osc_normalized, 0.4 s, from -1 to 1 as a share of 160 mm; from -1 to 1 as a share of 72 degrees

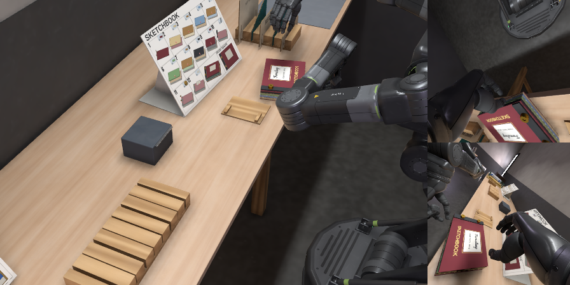R 554 -182 179, 1 34 -94, 3 94 34, 50, tips 15 14 124, 21 79 125, 4 79 125, -12 80 122, -27 82 110. L 389 -90 39, 75 1 -66, 58 47 67, 0, tips 15 -35 124, 16 -57 126, 7 -44 74, -10 -40 66, -21 -39 59. Base. Camera -67 1272 1016, 40 -63 -66, -84 -53 0

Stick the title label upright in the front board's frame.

[0.000, -0.011, 0.007, 0.000, 0.000, 0.000, -0.04, 0.000, 0.000, 0.000, 0.000, 0.000, 0.000, 0.000, 0.000, 0.000, 0.000, 0.000, 0.000, 0.000, 0.000, 0.000, 0.078, 0.015, -0.069, 0.000, 0.000, 0.000, 1.00, 0.001, -0.045, -0.013, 0.003, 0.044, -0.013, 0.006, 0.001, -0.010, 0.001, -0.002, -0.007, 0.004, 0.001, -0.007, 0.000, 0.000, 0.000]
